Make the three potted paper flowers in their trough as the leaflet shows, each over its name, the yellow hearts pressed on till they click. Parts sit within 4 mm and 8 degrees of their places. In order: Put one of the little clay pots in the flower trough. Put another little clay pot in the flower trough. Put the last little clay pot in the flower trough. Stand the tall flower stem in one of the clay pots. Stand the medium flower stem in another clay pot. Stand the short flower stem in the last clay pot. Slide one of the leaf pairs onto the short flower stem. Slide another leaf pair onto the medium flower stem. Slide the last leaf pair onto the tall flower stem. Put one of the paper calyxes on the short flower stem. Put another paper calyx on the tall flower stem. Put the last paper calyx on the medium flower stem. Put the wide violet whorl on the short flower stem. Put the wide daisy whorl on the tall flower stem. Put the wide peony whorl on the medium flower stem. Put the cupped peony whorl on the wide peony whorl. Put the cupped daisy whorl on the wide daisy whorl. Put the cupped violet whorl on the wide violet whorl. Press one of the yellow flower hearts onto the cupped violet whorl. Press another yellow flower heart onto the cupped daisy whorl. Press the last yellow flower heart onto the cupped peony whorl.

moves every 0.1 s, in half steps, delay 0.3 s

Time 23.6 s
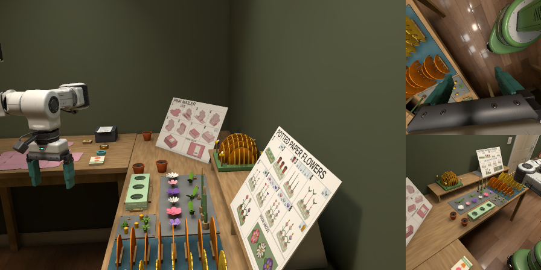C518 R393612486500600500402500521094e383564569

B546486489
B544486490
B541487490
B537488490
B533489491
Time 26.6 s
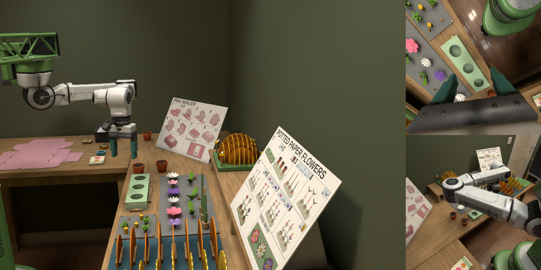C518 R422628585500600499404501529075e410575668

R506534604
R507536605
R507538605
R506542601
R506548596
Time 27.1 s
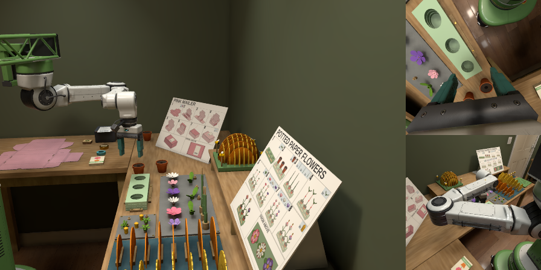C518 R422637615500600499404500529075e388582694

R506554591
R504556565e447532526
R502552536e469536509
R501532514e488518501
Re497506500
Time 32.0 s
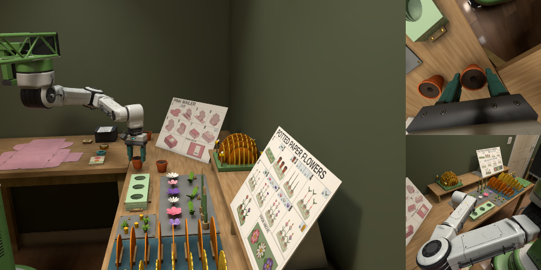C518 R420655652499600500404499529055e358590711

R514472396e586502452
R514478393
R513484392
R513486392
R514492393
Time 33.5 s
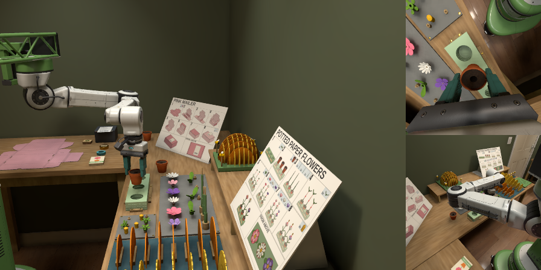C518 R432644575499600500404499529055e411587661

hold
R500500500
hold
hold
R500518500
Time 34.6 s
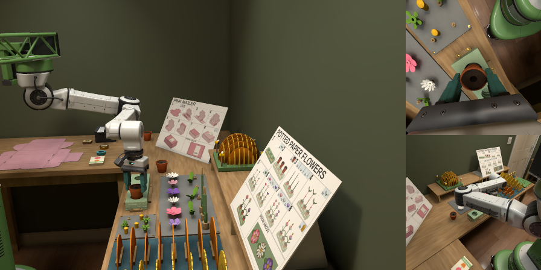C518 R434656566499600500404499529055e414594650

hold
hold
R500498500500500500512
hold
hold
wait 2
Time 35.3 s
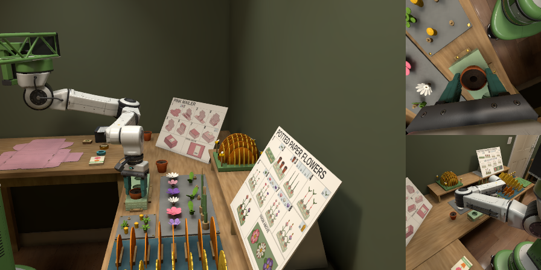C518 R433659566499600500404499528055e414595650

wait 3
R500478500
R501456504500500500508
R507440525e499474526
R510438550
R515448576
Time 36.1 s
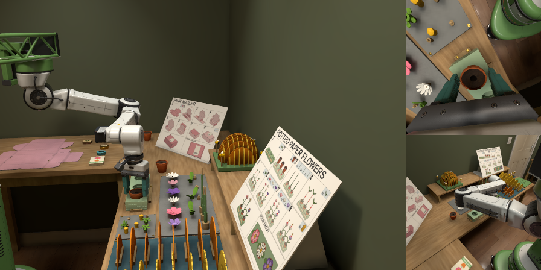C518 R433658566499600500404499528067e414595650

R518462592
R520476603
R524486605
R523492606
R523494606e453498574
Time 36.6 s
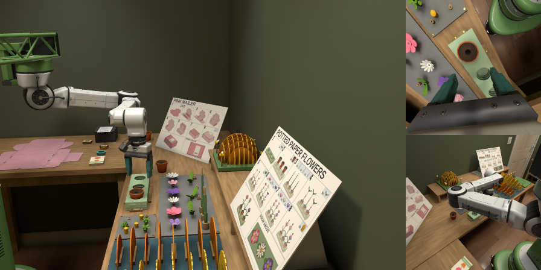C518 R436644581499600500404500528075e410587663

R522498604
R522502604
R523506606
R523508606
R524512605
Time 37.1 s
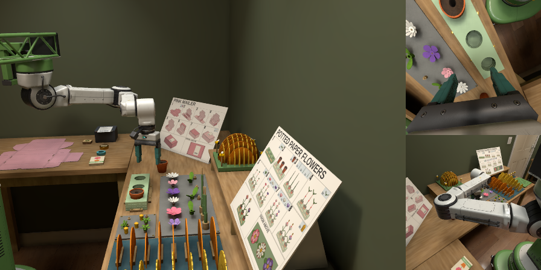C518 R441642608499600499404499528075e398585683

R523518603
R522530599e455514537
R518540589e461524528
R513548563
R508544534
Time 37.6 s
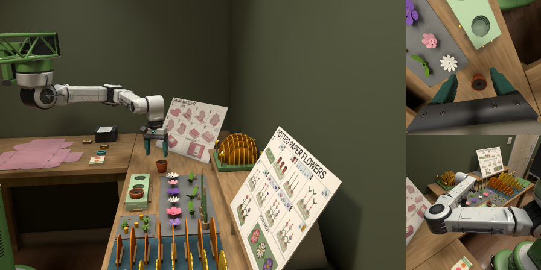C518 R446645636499600500404499528075e385585696

R501532512
hold
hold
hold
hold
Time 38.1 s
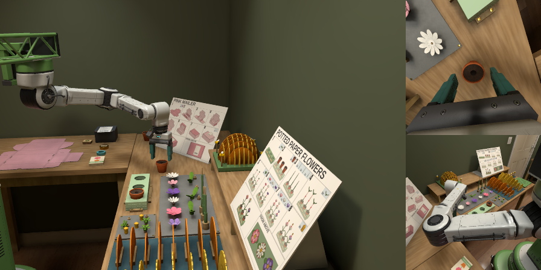C518 R449655650499600500404499528075e379590700

hold
hold
R502498499
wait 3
R497522500499500498500
R497540500499500498478
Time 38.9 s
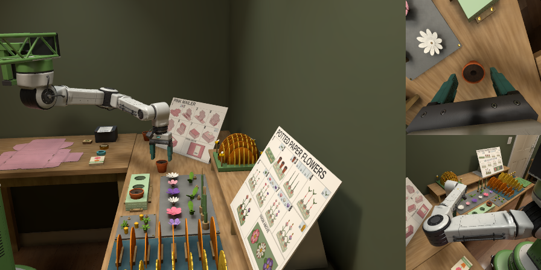C518 R449655650499600500404499528075e379590700

R500534500
R502512499
R500502500
hold
hold
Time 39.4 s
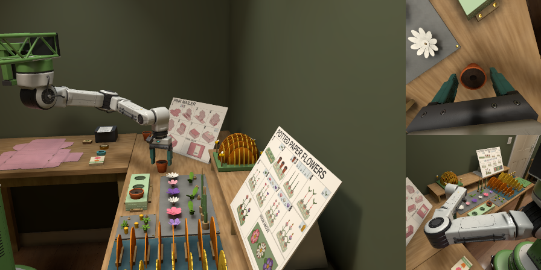C518 R449661650500600499404500528069e378593699

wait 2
R500482500
R499464496
R493448475
R484446449
R476452425
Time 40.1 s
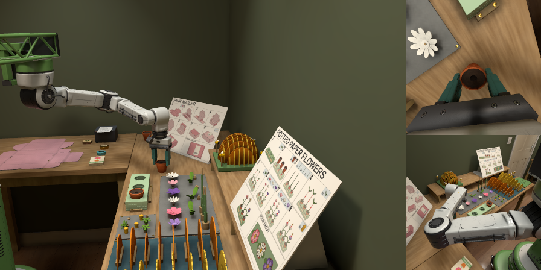C518 R449660650500600499404500528055e378593699

R471464412e533492475
R469474403e539498468
R469480400e542500463
R468484399e546502455
R468486399
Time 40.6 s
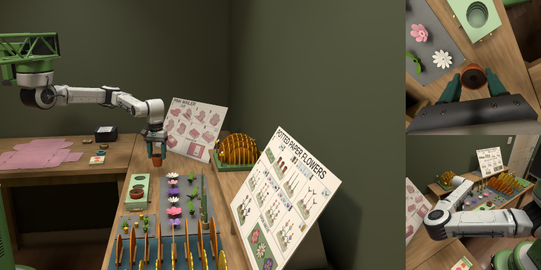C518 R445649636500600500404500528055e384588697

R466492400
R468496401
R469504400
R470512405
R477524430
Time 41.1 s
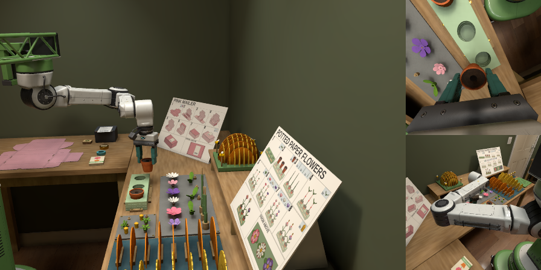C518 R437645610500600500404500528055e396588685

R487532460
R495524484e503520485
Re499514496
hold
hold
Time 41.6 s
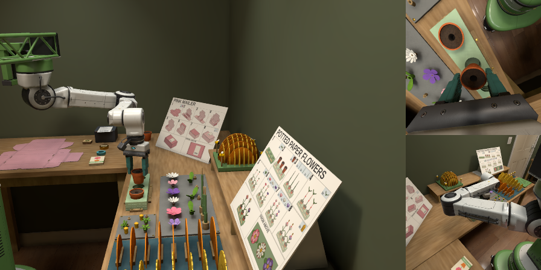C518 R432649590500600500404500528055e405591672

hold
hold
R500516500
R500534500
R500544500
R500540500
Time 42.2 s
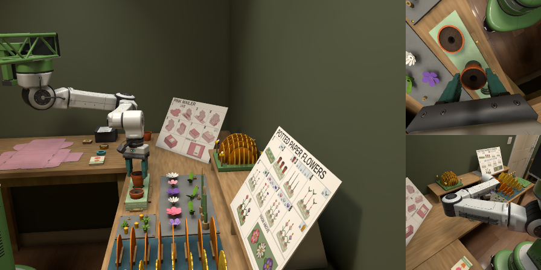C518 R431651589500600499404500528055e405593671

R499524498
hold
hold
hold
R500500500500500500512
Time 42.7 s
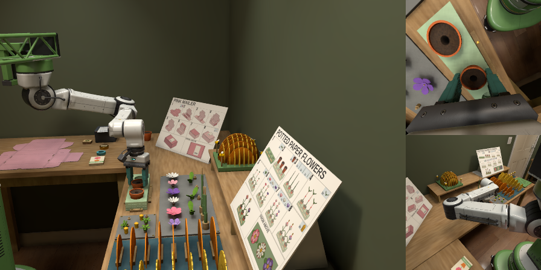C518 R431659589500600499404500528055e404597671

hold
hold
R500498500
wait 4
R500480500
R500456503500500500508
R499432521
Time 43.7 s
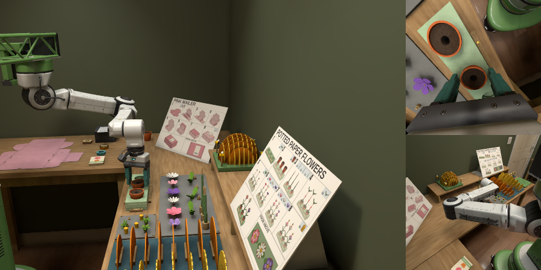C518 R431659589500600499404500528067e404597671

R497422545
R496428574e467462563
R494446595
R492462609
R492474612
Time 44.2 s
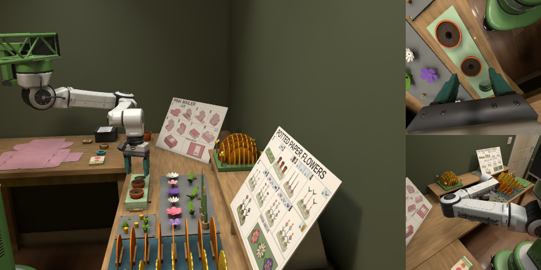C518 R431647593500600499404500528073e403590675

R493480613
R492484614
R492490614e417496563
R492494614
R492496614
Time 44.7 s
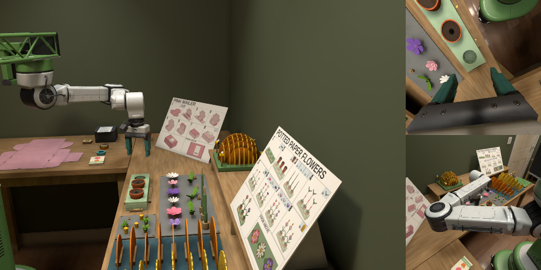C518 R428637620500600499404500528075e386584696

R493496616
R493498616
R493500616
R492502614e428498525
R492502614e432504519
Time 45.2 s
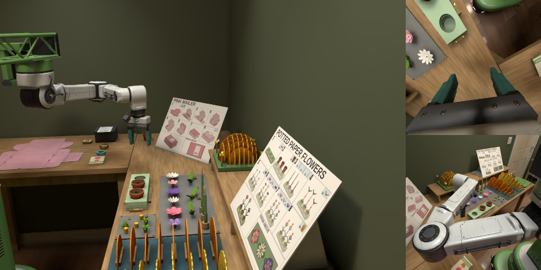C518 R425636650500600499404500528075e363582710

R492504614
R493504616
R493508616
R492506614
R493508613
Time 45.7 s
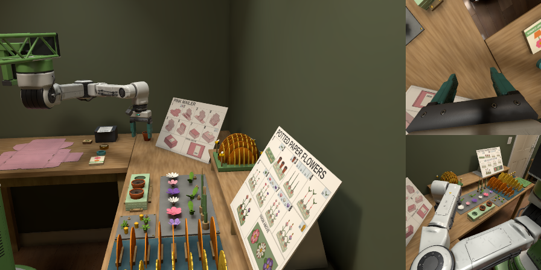C518 R422636680500600499404500528075e344582716

R493510613
R492512614
R492512614e490508500
R493512613
R493514613
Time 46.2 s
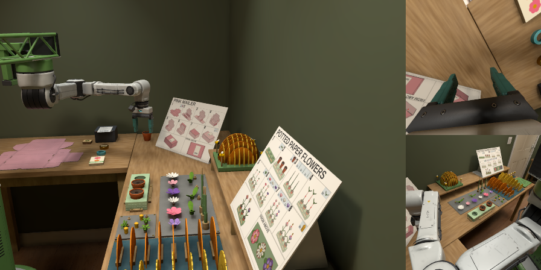C518 R420638710500600499404500528075e334581717

R492516614
R493518613
R493520613
R495522612
R496528606
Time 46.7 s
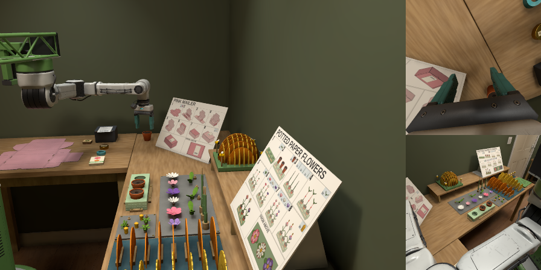C518 R416642740500600499404500528075e334582717

R497534598
R497540575
R499544548
R501532524
R502514509
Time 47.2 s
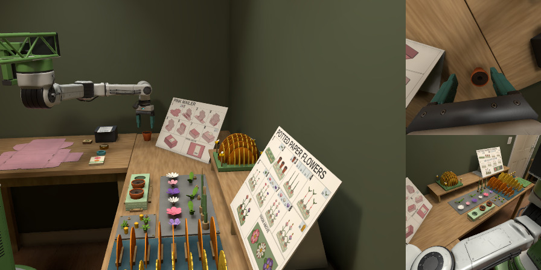C518 R414649768500600499404500528075e347583715

hold
hold
hold
hold
R503522500
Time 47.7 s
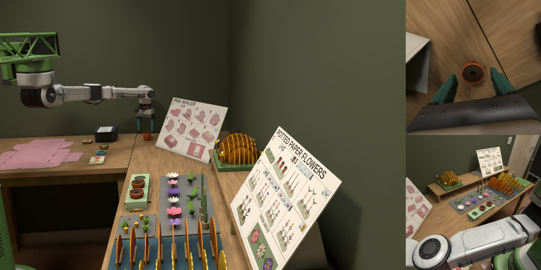C518 R413655775500600499404500528075e356586712

R503540500500500500477
R502536499
R500514500
hold
hold
hold
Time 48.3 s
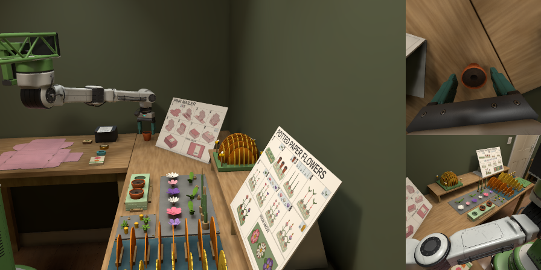C518 R413661775500600499404500528070e359589710

hold
hold
R500482500
R499462496
R500442477
R502434453
